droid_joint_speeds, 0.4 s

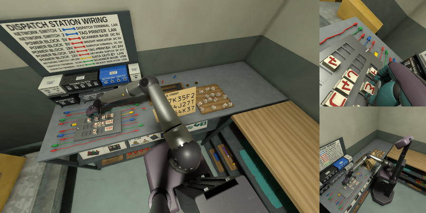R joints -9 77 55 67 141 -25 143, 545 471 40, 8 8 -99, 10 99 9, 8, tips 16 31 124, 16 62 126, 7 45 63, -10 43 56, -22 42 51. Torso joints 758. Base. Camera 11 132 772, 53 -18 -83, -32 -95 0

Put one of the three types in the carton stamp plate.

[-0.06, 0.03, 0.00, -0.12, 0.02, -0.15, 0.00, 1.00, 0.000, 0.000, 0.000, 0.000, 0.000, 0.000, 0.000, 0.000, 0.000, 0.000, 0.000, 0.000, 0.000, 0.000, 0.000, 0.000, 0.000, 0.000, 0.000]
